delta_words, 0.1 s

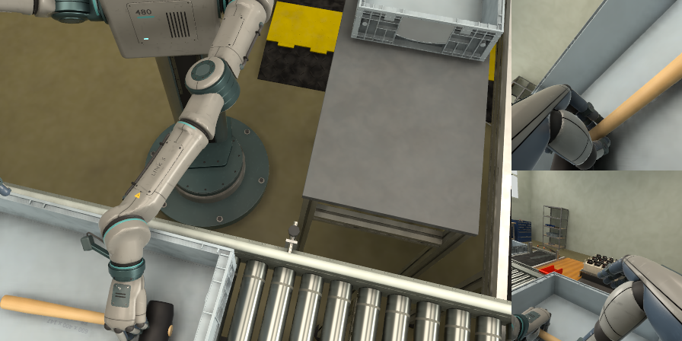R -425 737 256, 52 78 -35, -11 -35 -93, 93, tips 15 -10 122, 21 103 119, 4 105 123, -13 105 119, -28 102 98. L -251 1023 128, 10 97 -23, 16 21 97, 13, tips 15 -32 121, 24 -60 122, 6 -60 122, -7 -29 64, -17 -31 56. Camera 1235, -1 91 41, 100 1 0

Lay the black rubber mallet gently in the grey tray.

R down 1 near 1 tipaway 0 L down 2 near 1 tipaway 0 open 5t500502499i500495501m502495500r499500500l501500501
